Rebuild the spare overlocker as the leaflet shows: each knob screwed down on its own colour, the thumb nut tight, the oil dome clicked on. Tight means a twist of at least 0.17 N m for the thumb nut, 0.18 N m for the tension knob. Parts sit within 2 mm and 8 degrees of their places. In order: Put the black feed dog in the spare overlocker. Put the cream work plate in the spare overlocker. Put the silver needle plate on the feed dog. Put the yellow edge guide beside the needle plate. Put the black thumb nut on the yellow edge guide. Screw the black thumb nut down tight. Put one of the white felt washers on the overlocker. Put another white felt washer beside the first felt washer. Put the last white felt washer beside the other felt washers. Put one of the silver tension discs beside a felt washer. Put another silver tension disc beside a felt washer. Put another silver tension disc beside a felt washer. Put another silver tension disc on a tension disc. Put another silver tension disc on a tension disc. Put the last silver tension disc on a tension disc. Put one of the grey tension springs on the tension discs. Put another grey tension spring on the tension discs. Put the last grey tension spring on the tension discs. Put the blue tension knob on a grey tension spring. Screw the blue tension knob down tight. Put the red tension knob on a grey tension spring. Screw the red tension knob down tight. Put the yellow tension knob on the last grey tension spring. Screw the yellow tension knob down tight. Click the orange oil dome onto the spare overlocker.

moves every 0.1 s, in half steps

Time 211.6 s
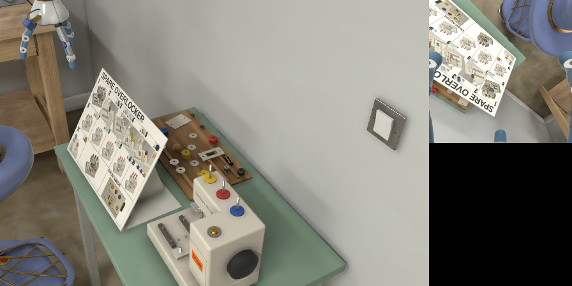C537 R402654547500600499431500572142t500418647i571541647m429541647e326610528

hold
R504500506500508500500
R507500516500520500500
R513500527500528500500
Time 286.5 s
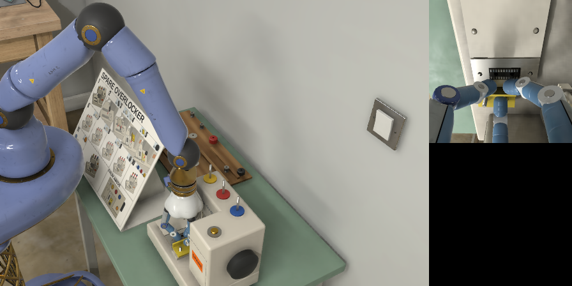C537 R491737466501600492600499498013t500485646i512506645m487508646e448607485

Ri502502501
Ri502502501
R500496500
R498478500500498500500
R496458500500494500500
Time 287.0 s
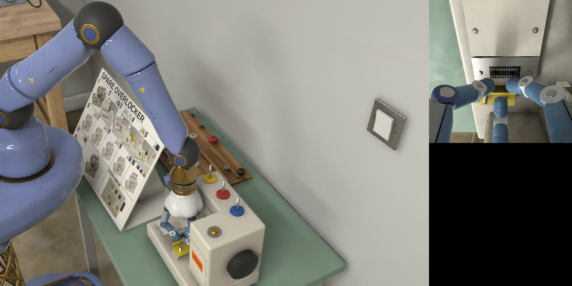C537 R491735466501600492600499498017t500483646i515508646m486509646e446606485

R488448502500482500500
R482444507500472502500t500497500i503502500m497501500
R475434521502468502500t500492500i506504500m493503500
R473422537502468502500t500493500
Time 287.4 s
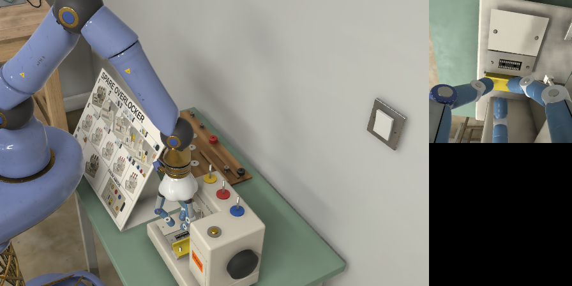C537 R487722468502600493599499517023t500480646i517510646m483509646e436596486

R478420549502474502500
R486422562502478502500
R495428576504482502500
R505440584504482502500
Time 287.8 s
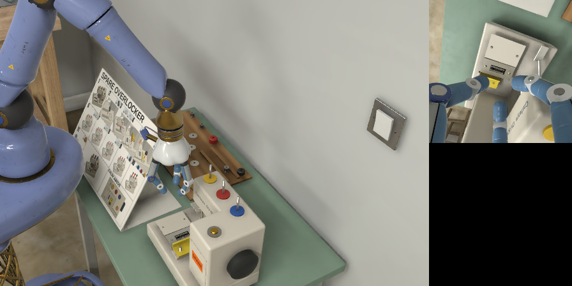C537 R483705482503600495594499534032t500476646i520512646m479512646e422588491

R519464583502476502500
R531486577502470502500
R537506567502466502500
R542516562502466502500
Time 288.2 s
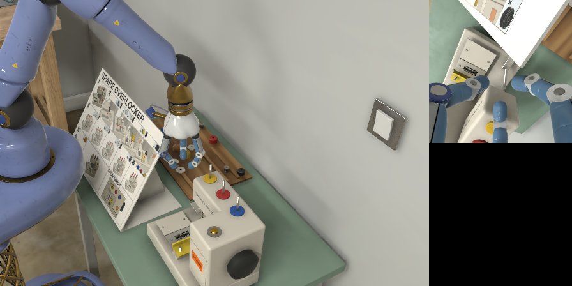C537 R489701498502600496585500553032t500476646i521512646m479512646e424588495

R548524566502464502500
R551532568502464500500
R555538570502464500500
R559542570502464500500e566550510
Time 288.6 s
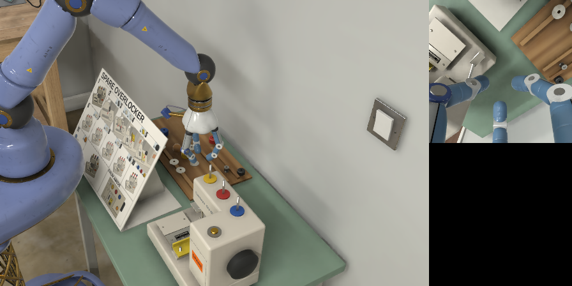C537 R500707513501600497567501574032t500476646i521512646m479512646e436596499

R561548568502464500500e568558513
R562552564502466500500
R562554566502468500500
R561558570502468500500
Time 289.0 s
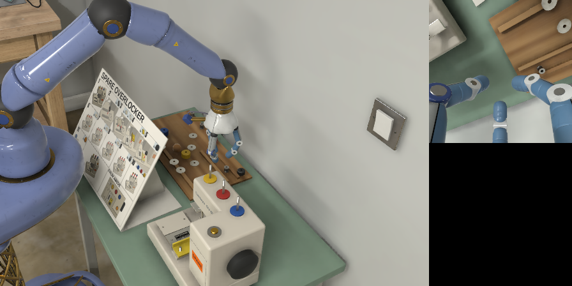C537 R514719528500600499545501589032t500476646i521512646m479512646e452611503

R559560568502466498500
R556562566502466498500
R552566562502466500500
R548570556502466500500
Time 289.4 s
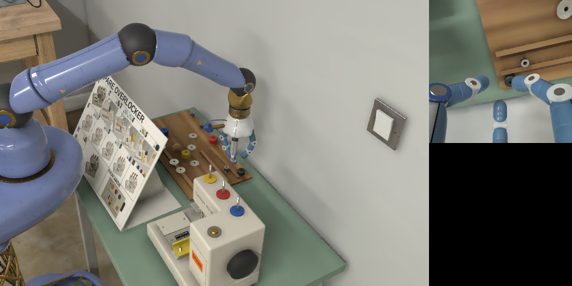C537 R526732542498600500520501598032t500476646i521512646m479512646e463631511

R537568537500472498500
R521562521500480498500
R510536508502488498500
R504512502
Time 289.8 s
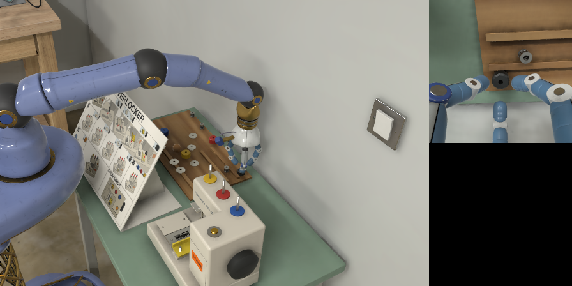C537 R532745548498600500504500600032t500476646i521512646m479512646e467647515

R502500500500500498500
hold
hold
R500512498
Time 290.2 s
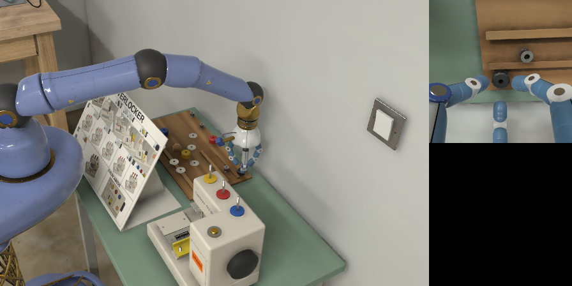C537 R532745548499600500504500600032t500476646i521512646m479512646e467647515

R500524498
R500524500
R500514500
R500506498
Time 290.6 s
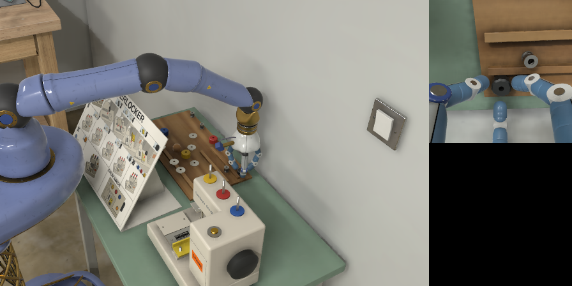C537 R532749548499600500504500600032t500476646i521512646m479512646e468650516

hold
R500500500
Rt500502500i498499500m502499500
Rt500504500i496497500m504498500
Rt500504500
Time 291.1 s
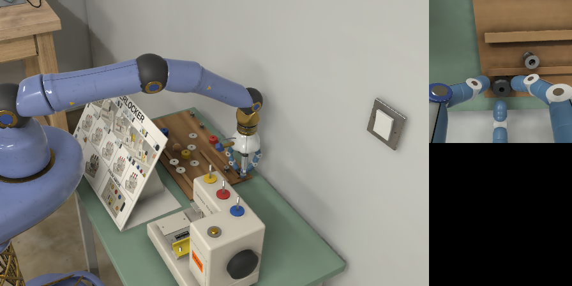C537 R532749548499600500504500600029t500478646i519511646m480511646e468650516

Rt500504500i496497500m504498500
Rt500505500i496498500m504498500
Rt500499500i501500500m504498500
Ri501500500m504498500
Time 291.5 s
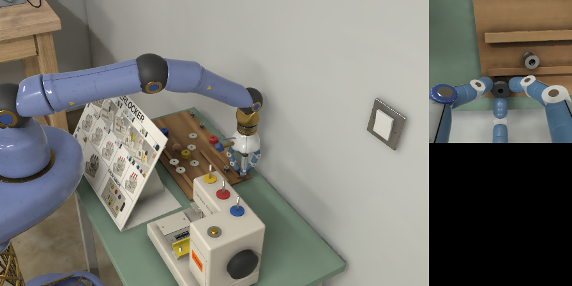C537 R532749548499600500504500600022t500480647i517511647m485508647e468650516

Rm504498500
Rm504498500
R498494500t500501499i498499499m501500499
R498488500t500505498i494496497m504498497
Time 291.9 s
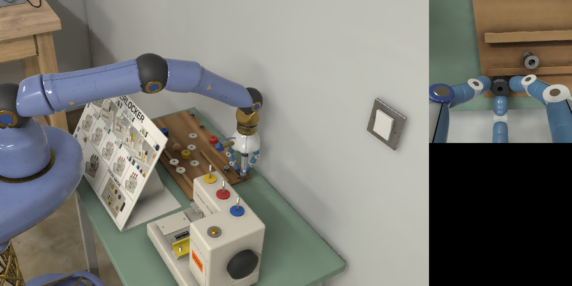C537 R532749548499600500504500600022t500478647i518510647m488507647e468650516

R500480498m504498497
R500476498t500504499
R498478500i495497498
R496480502
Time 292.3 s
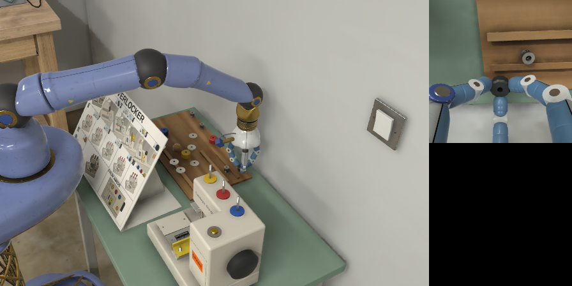C537 R532745547499600500504500600020t500480646i517510646m488507646e467646515

R498486500
hold
Ri494497498
hold
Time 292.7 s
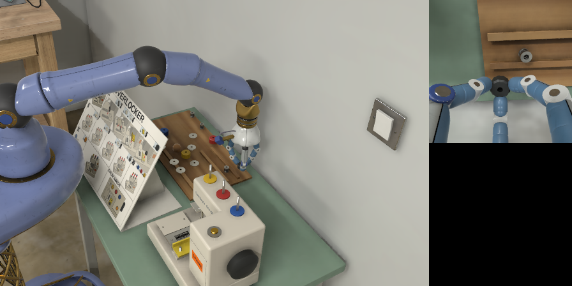C537 R532743547499600500504500600020t500480646i517510646m488507646e467645515

R496496496t500504498m504497498
R483476475500498500500
R468452453500496500500i494496497m505498498
R458438436500496502500t500505498
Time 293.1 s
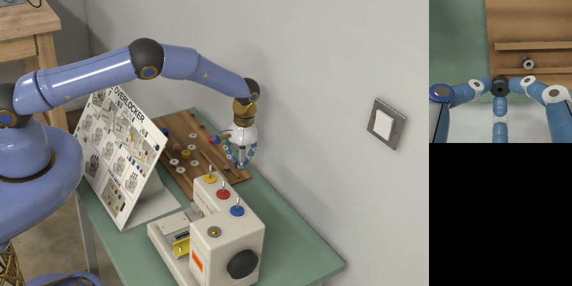C537 R528738542499600500503500600019t500480646i516510647m488507646e465636511

R453432432498496502500i494495497m506497498
R451432432498496504500
R448434434498496504500
R449432430498496504500
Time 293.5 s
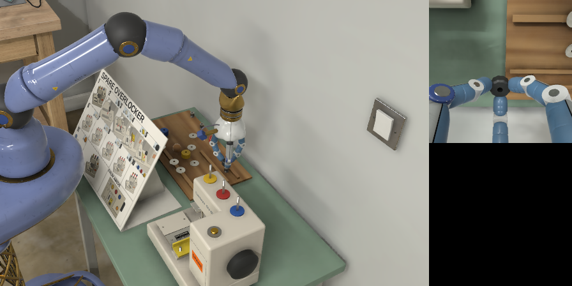C537 R517723528499600499499501600019t500480646i516510646m488507646e456616500

R449430428498496504500
R449432426500496504500
R451436426500496504500
R449438424498496504500
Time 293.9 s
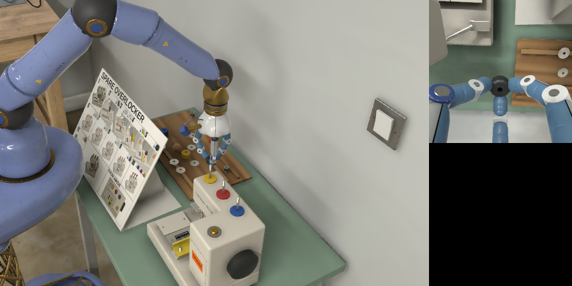C537 R506709512498600498496501600019t500480646i516510646m488507646e443602491

R447442422498496504500
R443452420498492504500
R441466418498490506500
R443484414498488506500
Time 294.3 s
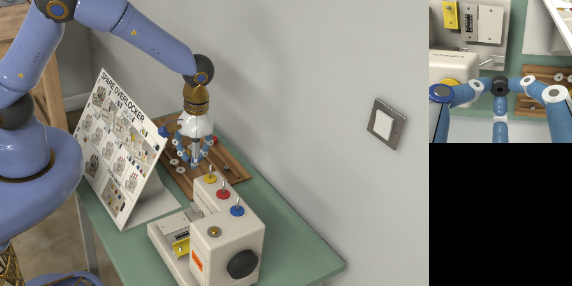C537 R493699494496600497491503600019t500480646i516510646m488507646e428592486

R449504408498486504500e463486467
R462526406498488502500
R471544407498492502500
R487558415498494504500
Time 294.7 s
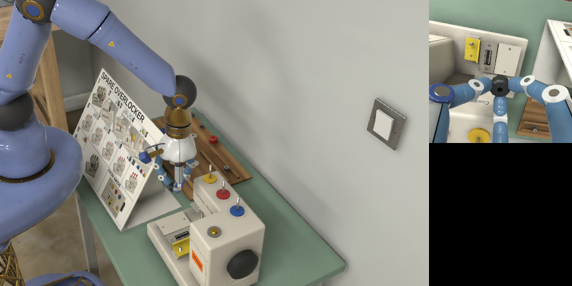C537 R484704474495600496482503598019t500480646i516510646m488507646e423591478

R501570424498496502500
R516580437
R526586451498502502500
R525580469498504502500
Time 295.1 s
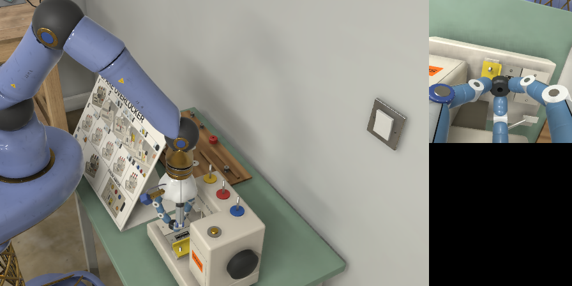C537 R486721460493600495481503598019t500480646i516510646m488507646e434600468

R521570485496506500500
R510538494
R504512500
hold
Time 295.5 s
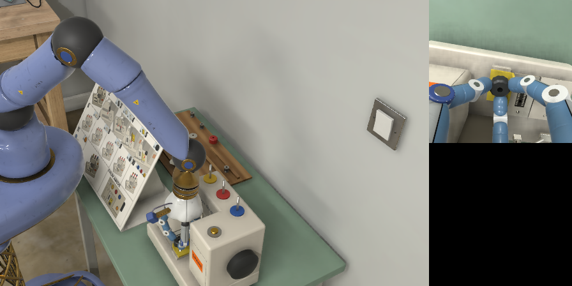C537 R488730458492600494483504598019t500480646i516510646m488507646e441607467

hold
R502498500
hold
R502498500
R504498500
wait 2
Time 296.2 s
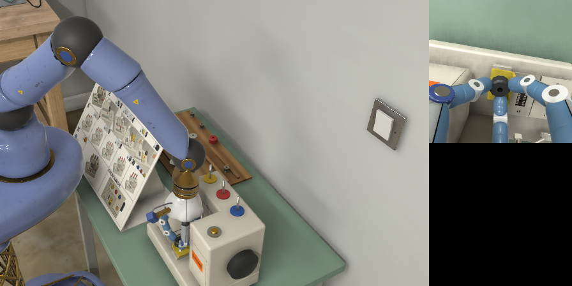C537 R489730458493600494484505599019t500480646i516510646m488507646e441606467

R502502500502498498500
R502506500504498498500
R500510500
R502514500
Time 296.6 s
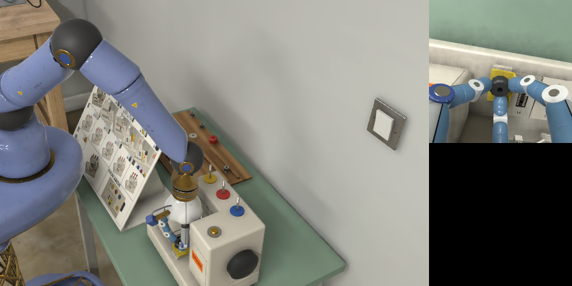C537 R489732458494600496483503599019t500480646i516510646m488507646e440607466

R502514502500500500500
R502514502
hold
Ri493497497m505497497
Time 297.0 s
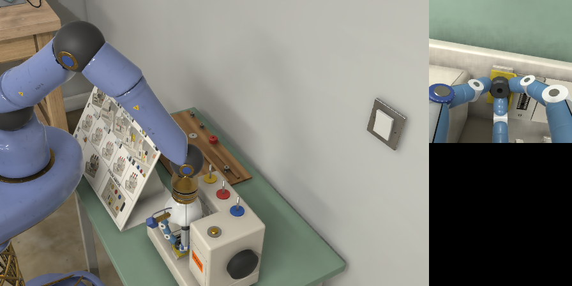C537 R489733458495600496484504599018t500480646i516510646m489506646e442608466

R500506500
hold
R500504500500504502500
R500504500500532500500
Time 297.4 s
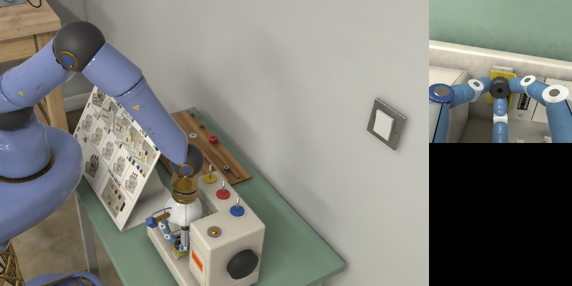C537 R489734458495600496488504599018t500480646i516510646m489506645e442608466

R500506500498562498500
R500504500496576498500m504497498
R500504500496580498500
R498504498496582498500
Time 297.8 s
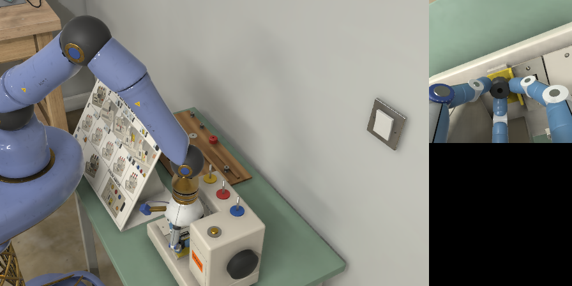C537 R489734458495600496544506590019t500480646i516510646m489506645e444608471

R498502500498574498500
R498498500498544498500i495495497m504498498
R498500500500516500500
R498500500
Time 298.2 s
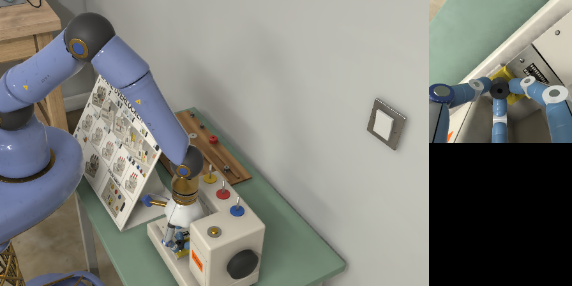C537 R489734458495600497567506574019t500480646i515510646m488506646e445607474

hold
Rt500504499i497496499m504498499
R498496500t500501500i499499500m501499500
R498494500t500499500i501500500m499500500
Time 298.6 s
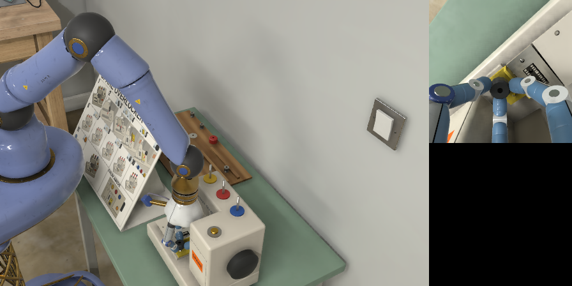C537 R489734458495600497567506574020t500479646i516511647m487506646e445607474

R498492504504506494500t500499500m499501500
R496490508508514490500t500498499i502501499m499501499
R490490512506516494500t500498500m498501500
R487490514502516498500t500494500i505503500m494504500
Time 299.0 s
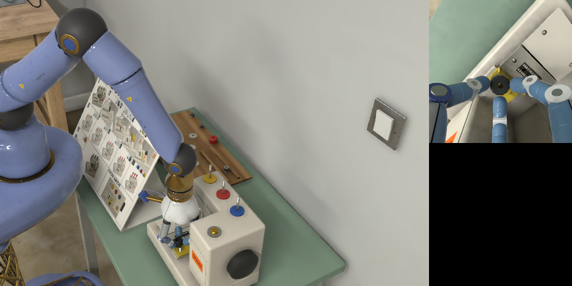C537 R488732460499600500574500567025t500477646i518512646m486508646e442605473

R485494517500516500500t500489501i510505501m486508501
R485498519500516500500t500484500i514507500m483511500
R487500522500516500500t500483500i516508500m481511500
R485500521500516500500t500482500i517509500m482511500
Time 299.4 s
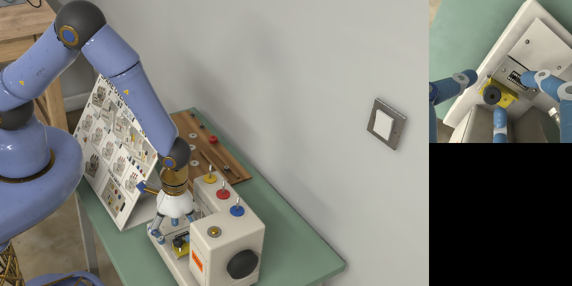C537 R485731465500600500582500557063t500458647i533520646m467519646e440602476

R485504523500516500500t500482500i517509500m483510500
R485508523500516500500t500482500i517509500m483510500
R485514517t500482500i516509500m484510500
R484520509500504500500i513508500m487508500
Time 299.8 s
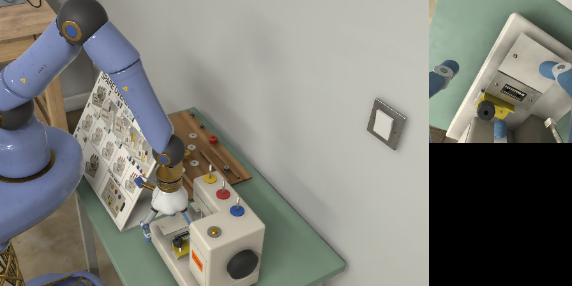C537 R482734469500600500587500550110t500435647i554531647m446531647e441602479

R486518507t500494500i508505500
R490512506
R494504504
hold
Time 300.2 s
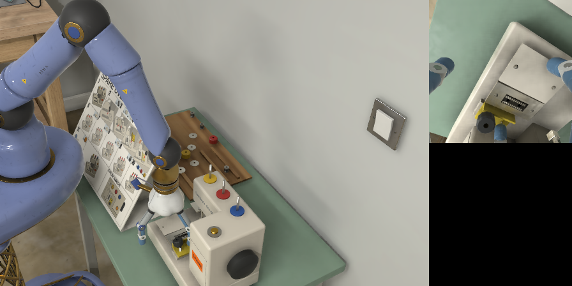C537 R480736470500600500587500549120t500432647i559534647m441534647e442602480

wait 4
R498502500
hold
hold
hold
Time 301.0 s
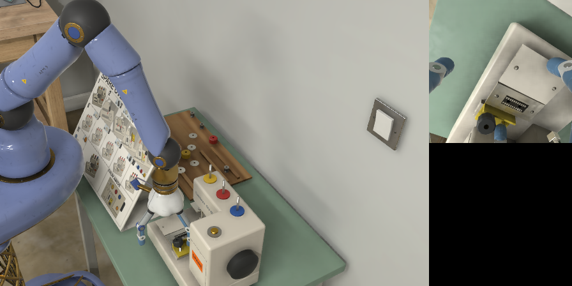C537 R479736470500600500587500549120t500432647i559534647m441534647e442603480

R490500500
R482500497
R484500491
R493500486
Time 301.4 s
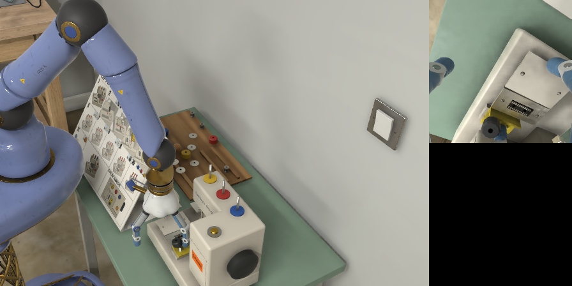C537 R476736469500600500587500549120t500432647i559534647m441534647e441602479

R495500480
R493498474
R487498477
R483498483m501498500
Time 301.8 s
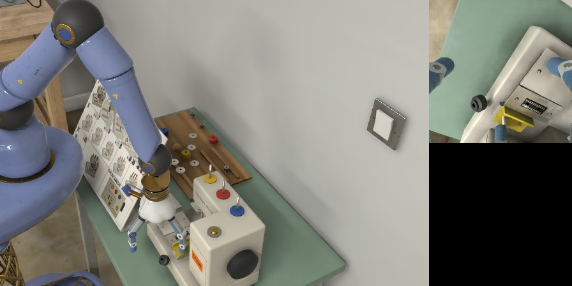C537 R474736464500600500587500549121t500432647i559534647m440535647e439602476

R480498491
R482500493
R493500484
R511498472
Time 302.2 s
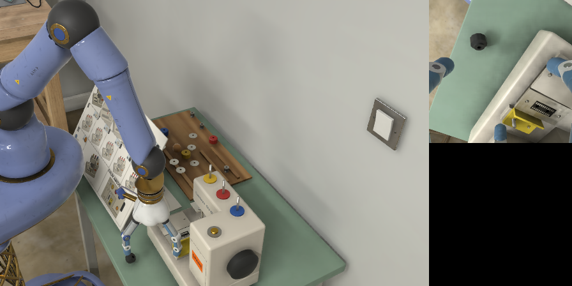C537 R472736461500600500587500549120t500432647i559534647m441534646e438601474

R539498487
R560498514
R550498542
R524498559
